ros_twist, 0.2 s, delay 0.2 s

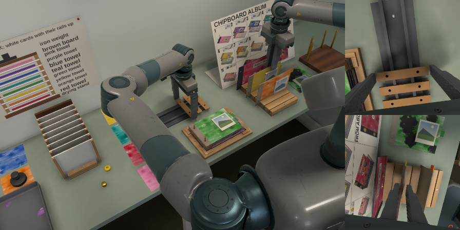R 671 -289 132, -1 1 -100, -98 -19 1, 16. L 693 85 25, 0 0 -100, 98 20 0, 128. Camera -182 380 966, 66 -18 -73, -33 -94 -7

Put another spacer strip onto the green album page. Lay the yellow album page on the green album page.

right_twist: {linear: {x: -0.002, y: -0.001, z: 0.003}, angular: {x: 0.01, y: 0.02, z: 0.00}}
right_gripper: {position: 0.000}
left_twist: {linear: {x: 0.003, y: 0.000, z: 0.000}, angular: {x: 0.00, y: 0.00, z: 0.00}}
left_gripper: {position: 0.112}
